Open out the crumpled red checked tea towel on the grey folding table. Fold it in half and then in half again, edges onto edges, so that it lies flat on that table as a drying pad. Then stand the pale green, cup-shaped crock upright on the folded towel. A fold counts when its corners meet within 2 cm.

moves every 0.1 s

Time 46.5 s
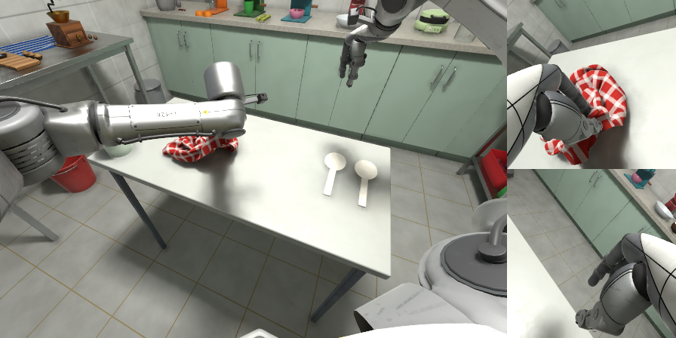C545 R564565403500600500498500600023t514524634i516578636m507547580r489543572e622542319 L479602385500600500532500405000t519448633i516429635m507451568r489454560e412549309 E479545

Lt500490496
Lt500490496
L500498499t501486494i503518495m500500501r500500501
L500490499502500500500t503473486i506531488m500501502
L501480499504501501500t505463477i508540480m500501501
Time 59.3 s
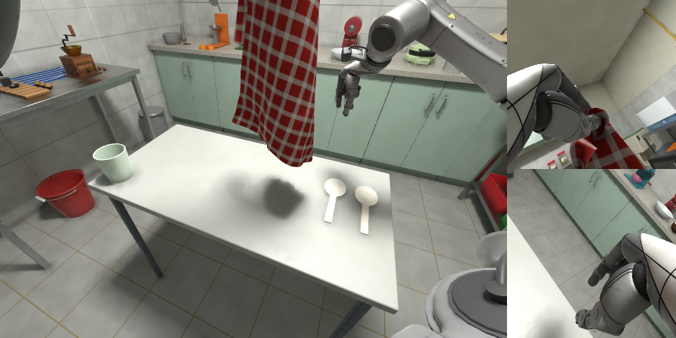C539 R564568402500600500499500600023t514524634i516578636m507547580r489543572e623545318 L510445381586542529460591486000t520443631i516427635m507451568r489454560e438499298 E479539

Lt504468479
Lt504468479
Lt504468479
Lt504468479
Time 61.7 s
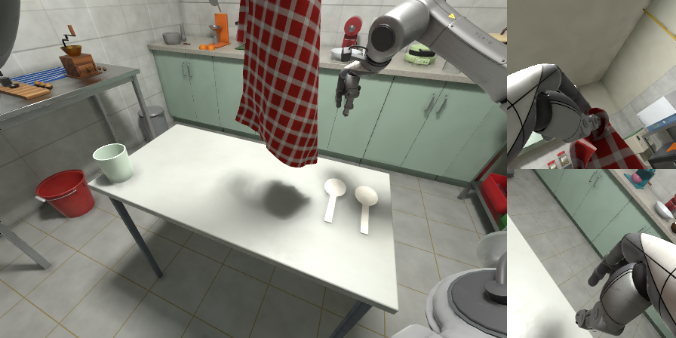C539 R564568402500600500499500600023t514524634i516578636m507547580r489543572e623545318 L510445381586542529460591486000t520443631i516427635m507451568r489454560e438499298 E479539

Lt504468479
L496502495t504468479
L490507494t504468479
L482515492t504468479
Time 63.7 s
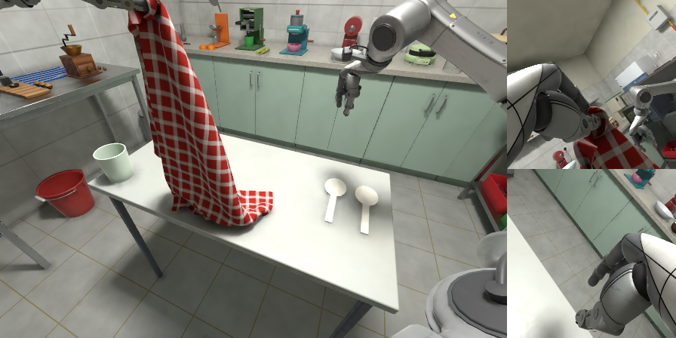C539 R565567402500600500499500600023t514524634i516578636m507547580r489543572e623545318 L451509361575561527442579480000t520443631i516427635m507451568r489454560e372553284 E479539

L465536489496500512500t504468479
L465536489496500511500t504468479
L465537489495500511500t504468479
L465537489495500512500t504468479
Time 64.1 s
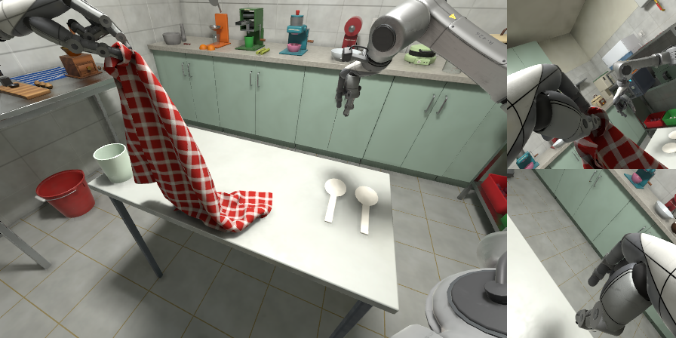C539 R565568402500600500499500600023t514524634i516578636m507547580r489543572e623545318 L436526357564573523431568475000t520443631i516428635m507451568r489454560e364557275 E479539

L466537488496500512500t504468479
L467537488496500512500t504468479e488501483
L466536489496500512500t504468479
L467535489496500511500t504468479
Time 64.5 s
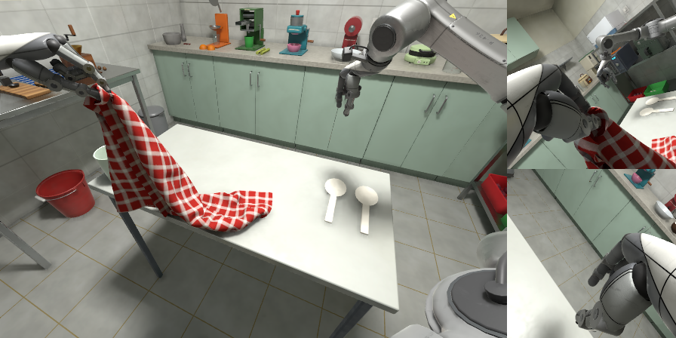C539 R565567402500600500499500600023t514524634i516578636m507547580r489543572e623545318 L421542352551584519421554471000t520443631i516428635m507451568r489454560e358559267 E479539

L469533490496499510500t504468479
L474529491496499509500t504468479
L481521493497500508500t504468479
L488513495t504468479
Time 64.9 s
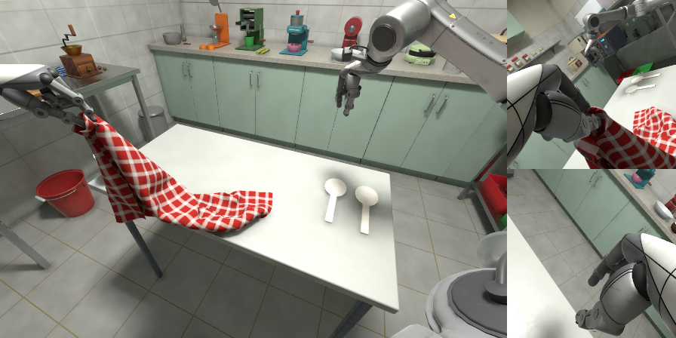C539 R565567402500600500499500600023t514524634i516578636m507547580r489543572e623545318 L411554350541590516416544468000t520443631i516428635m507451568r489454560e355561262 E479539

L495505497t504468479
L498501498500500501500t504468479
Lt504468479
Lt504468479
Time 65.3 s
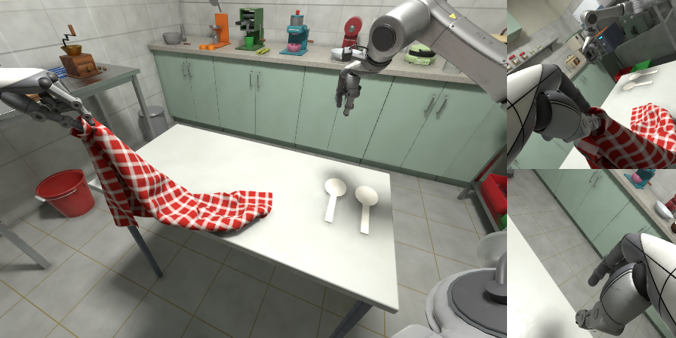C539 R565567402500600500499500600023t514524634i516578636m507547580r489543572e623545318 L410555349540590516415543468000t520443631i516428635m507451568r489454560e355561261 E479539

Lt504468479
L500498499t504468479
L500498500t504468479
L501499501t504468479
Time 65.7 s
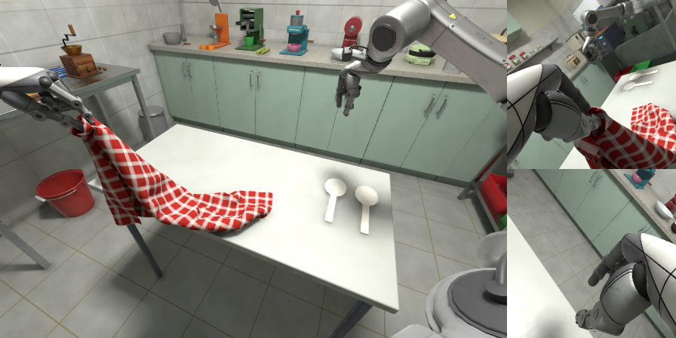C539 R565567402500600500499500600023t514524634i516578636m507547580r489543572e623545318 L410554350540590516415543468000t520443631i516428635m507451568r489454560e355560261 E479539

Lt504468479
L500499500t504468479
Lt504468479
Lt504468479
Lt504468479
Rt500502500i500498500 Lt504468479
R496501497t500499500i500501500 Lt504468479
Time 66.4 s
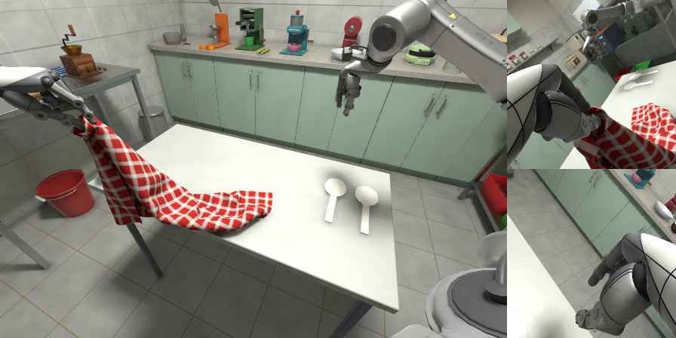C539 R565567402500600500499500600022t514524634i516578636m507547580r489543572e623545318 L410554350540590516415543468000t520443631i516428635m507451568r489454560e355560262 E479539

R491506493i500501499 Lt504468479
R482512488 Lt504468479
R474517483 Lt504468479
R468521479 Lt504468479
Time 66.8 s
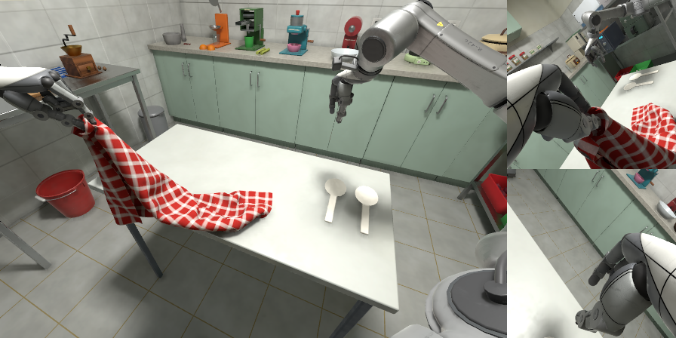C539 R559571399500600500499500600024t514523634i516579635m507547580r489543572e623546319 L410554350540590516415543468000t520443631i516428635m507451568r489454560e355560262 E479539

R465524477 Lt504468479
R463525477 Lt504468479
R463526477 Lt504468479
R463526476 Lt504468479
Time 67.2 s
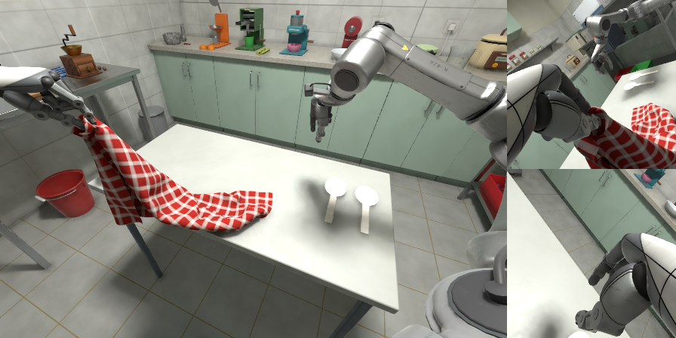C539 R543583389500600500499500600024t514523634i516579635m507547580r489543572e619551324 L410554350540590516415543468000t520443631i516428635m507451568r489454560e355560262 E479539

R463526476 Lt504468479
R464527478e479523519 Lt504468479
R465529479e476526519 Lt504468479
R466532480 Lt504468479
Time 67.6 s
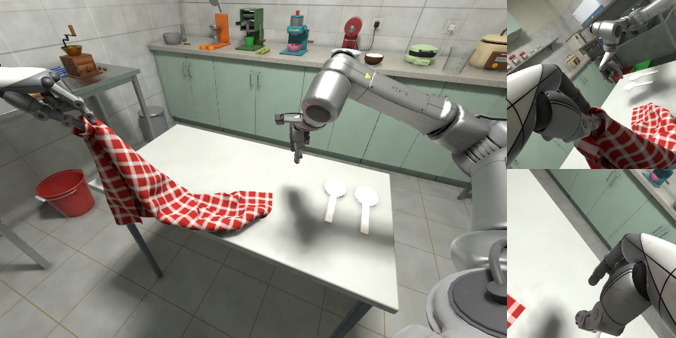C539 R528596380500600500499500600024t514523634i516579635m507547580r489543572e611560331 L410555350540590516415543468000t520443631i516428635m507451568r489454560e355561262 E479539

R467534482 Lt504468479
R469533484 Lt504468479
R471531485 Lt504468479
R477526488 Lt504468479
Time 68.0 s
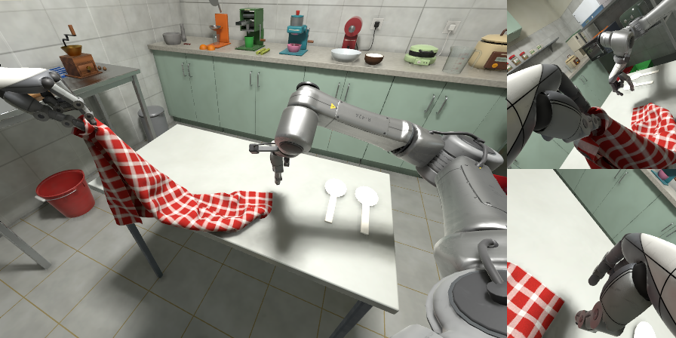C539 R514610374500600500499500600024t514523634i516579635m507547580r489543572e601571337 L410555350540590516415543468000t520443631i516428635m507451568r489454560e355561262 E479539

R483519491 Lt504468479
R491511494 Lt504468479
Lt504468479
Lt504468479
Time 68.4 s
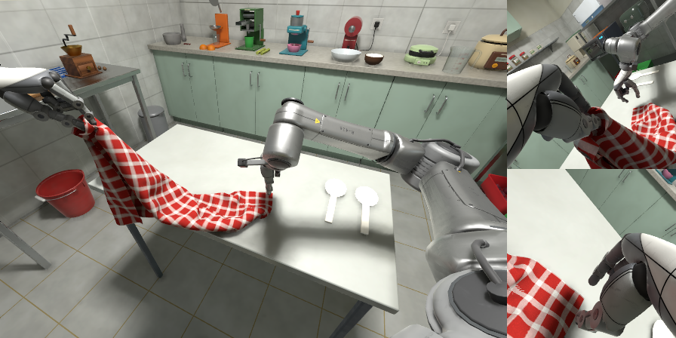C539 R510616372500600500499500600024t514523634i516579635m507547580r489543572e597575339 L410555350540590516415543468000t520443631i516428635m507451568r489454560e355561262 E479539

Lt504468479
R500499499 Lt504468479
Lt504468479
R500501499 Lt504468479
R501509499500503500500 Lt504468479
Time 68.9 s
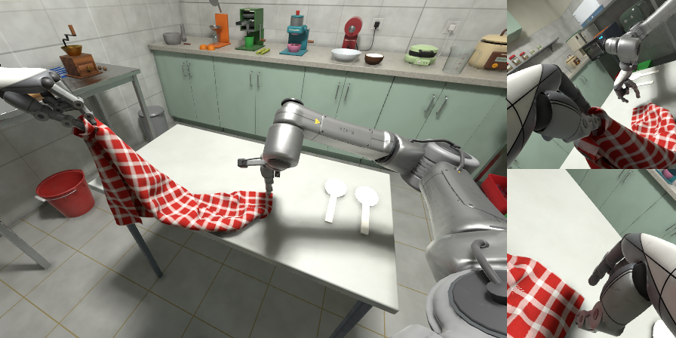C539 R510616372500600500499500600024t514523634i516579635m507547580r489543572e597575339 L410555350540590516415543468000t520443631i516428635m507451568r489454560e355561262 E479539

R502518499500506500500 Lt504468479
R502524500501507500500e495519498 Lt504468479
R501526499501506500500 Lt504468479
R500523499500504500500 Lt504468479
